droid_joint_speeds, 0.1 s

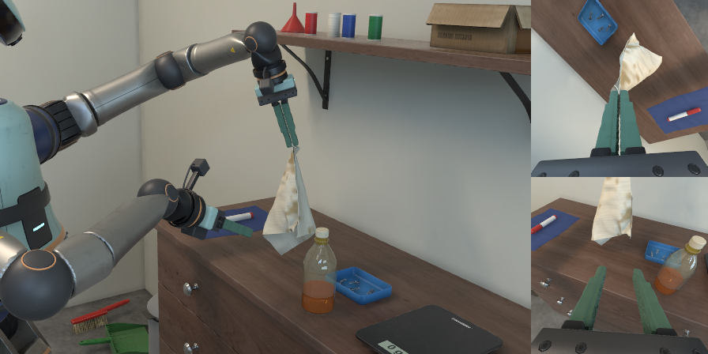R joints 73 18 -81 103 -134 41 33, 475 150 156, 42 78 -47, 88 -47 0, 39. L joints 120 44 -99 77 -91 98 -53, 548 334 299, 29 20 -94, -94 -10 -31, 2. Torso joints 306. Camera 727 -935 581, -17 95 -28, 98 19 3

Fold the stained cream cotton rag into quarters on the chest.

[0.00, 0.00, 0.00, 0.00, 0.00, 0.00, 0.00, 0.52, -0.03, 0.07, 0.07, -0.01, 0.07, -0.04, -0.72, 1.00, 0.000]
